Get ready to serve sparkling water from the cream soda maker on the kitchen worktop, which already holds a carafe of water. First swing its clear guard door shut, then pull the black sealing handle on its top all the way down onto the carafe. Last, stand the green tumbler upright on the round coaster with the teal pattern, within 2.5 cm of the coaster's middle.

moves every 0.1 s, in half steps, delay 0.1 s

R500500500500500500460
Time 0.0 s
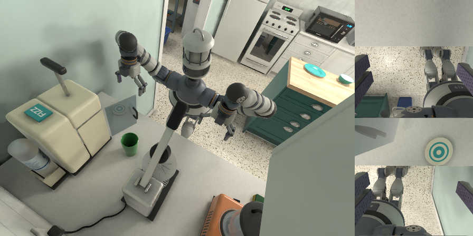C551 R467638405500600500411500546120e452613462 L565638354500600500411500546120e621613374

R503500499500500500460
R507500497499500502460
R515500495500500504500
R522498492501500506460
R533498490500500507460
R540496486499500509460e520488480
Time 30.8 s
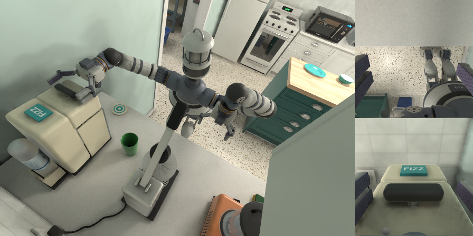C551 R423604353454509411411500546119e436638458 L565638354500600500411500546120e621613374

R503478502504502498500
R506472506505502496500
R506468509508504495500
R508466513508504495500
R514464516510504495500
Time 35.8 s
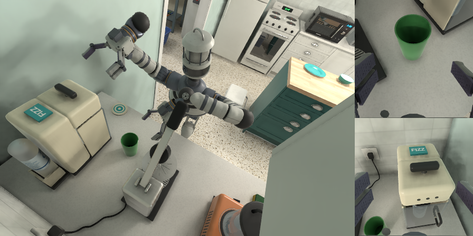C551 R446590373447541426419500558119e452615456 L494656358437570465449497586109e595623362

L477516480491508511500
L482512484492506509500
L489510488494504506500
L494506491497502505500
hold
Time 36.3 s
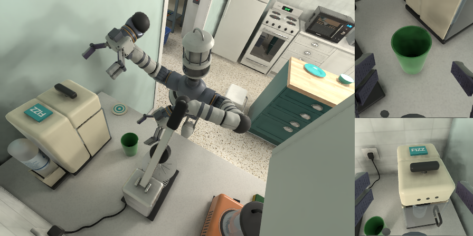C551 R446590373447541426419500558119e452615456 L488659354430562465455500589109e594627359

hold
L498500499
hold
hold
L498502499
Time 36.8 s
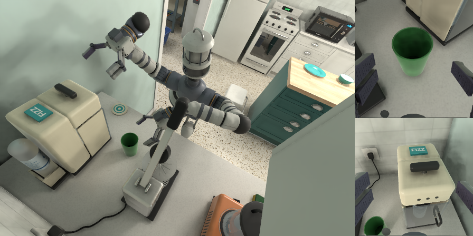C551 R446590373447541426419500558119e452615456 L488659354429561465455500589109e594628359

L496504500
L491508496
L485512493
L480518490
L477522488
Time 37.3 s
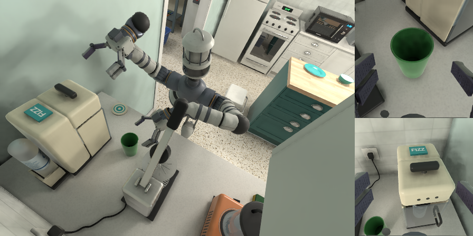C551 R446590373447541426419500558119e452615456 L486661353429561465455500589109e593628359

L474524485
L472524484
L471526486
L470526483
L471526486
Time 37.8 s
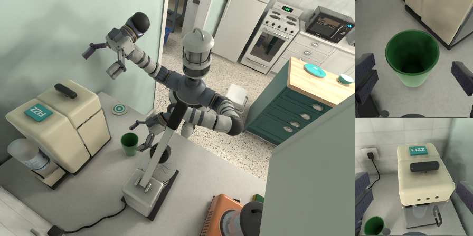C551 R446590373447541426419500558119e452615456 L479667349430562465455500589109e587631358

L474524485
L479520489
L482516491e482520495
L487510494e488514497
L492506495
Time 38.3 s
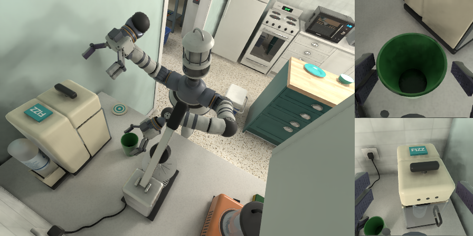C551 R446590373447541426419500558119e452615456 L474672347429562465455500589109e582634358

L495502497
hold
hold
L500500500500500500460
hold
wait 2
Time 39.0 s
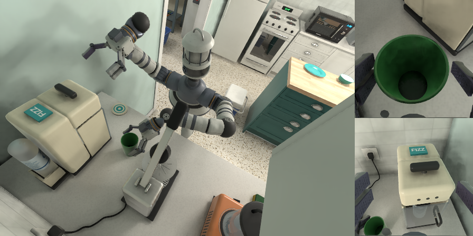C551 R446590373447541426419500558119e452615456 L473672346429561465455500589109e580636358

hold
hold
hold
hold
L501500498500500500494
hold
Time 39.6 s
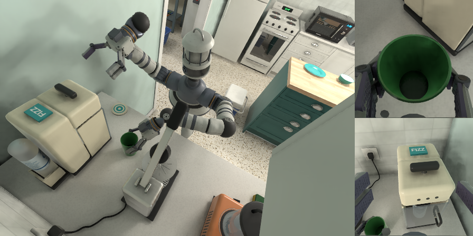C551 R446590373447541426419500558119e452615456 L473672346429561465455500589073e580636358

hold
hold
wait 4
L499498502
L501494503
L501488503
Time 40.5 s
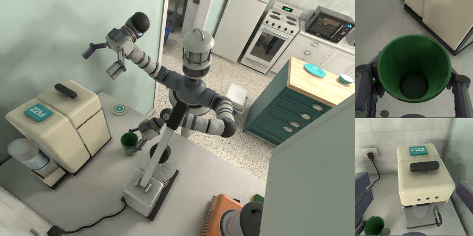C551 R446590373447541426419500558119e452615456 L473672346429561465455500589072e581636358

L502484504
L501482506
L501480510
L499478516
L499478523500502500500
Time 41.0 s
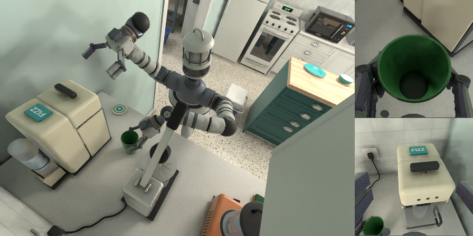C551 R446590373447541426419500558119e452615456 L473669347429561465455500589072e581634358

L499478528498504499500
L499480535500506500500
L496480543500508500500
L492482552500510500500
L489482557500514500500e488494507
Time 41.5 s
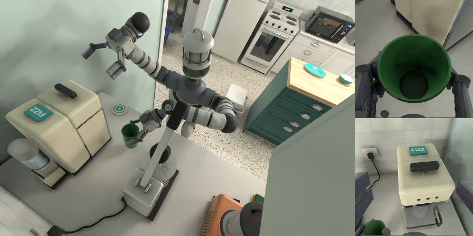C551 R446590373447541426419500558119e452615456 L473664354428561467458500591072e581630360

L484484566500518500500
L480486571501520498500
L476488577500522500500
L473490582500524500500
L468492586502526501500
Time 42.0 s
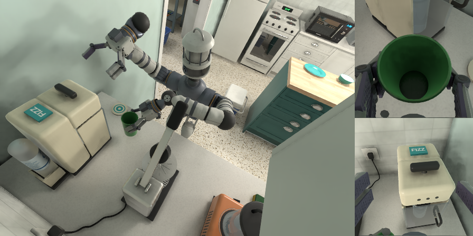C551 R446590373447541426419500558119e452615456 L469660370425562477471501596072e577628363

L464492589502526501500e461504516
L459494585500526500500e454512516
L457498584500526500500e452512519
L454500578500524500500
L456504572502522501500
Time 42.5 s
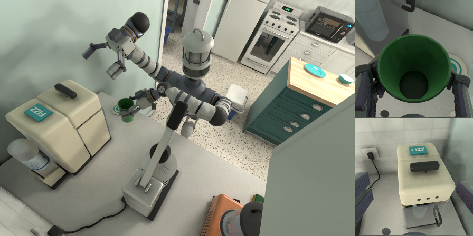C551 R446590373447541426419500558119e452615455 L461659390422562493491500600072e567628367

L458504565501520503500
L459506559501516503500
L463510550499514502500
L467514543500510500500e460518522
L471516534500506500500
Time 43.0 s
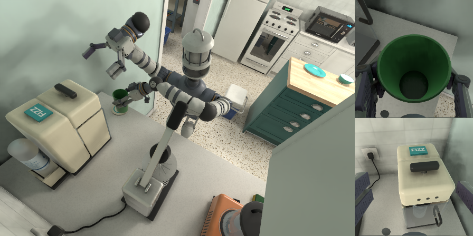C551 R446590373447541426419500558119e452615455 L451660405422562505506500600072e557630374

L475516527502504501500
L480518520
L486520515
L491518511
L493516507
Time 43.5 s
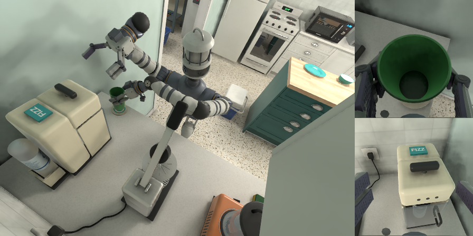C551 R446590373447541426419500558119e452615456 L445664411422562508510500600072e551633377

L497514505
L499512502
L500510500
hold
L500502500
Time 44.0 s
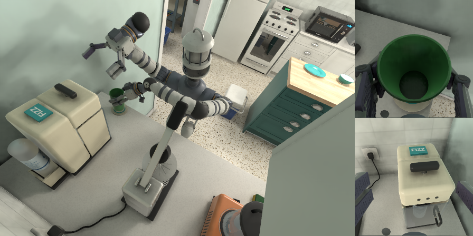C551 R446590373447541426419500558119e452615456 L444668412422562508510500600072e550634378

hold
hold
L500502500
L498504499
L498506499
L498506499
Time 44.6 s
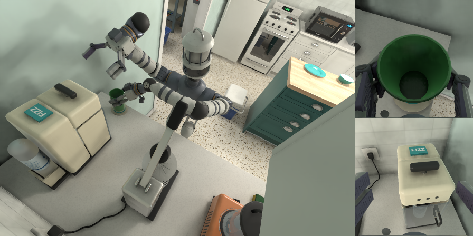C551 R446590373447541426419500558119e452615456 L444669412422562508510500600072e550635378

L501506498
L500506500
L500504500
L500504500
L500504500
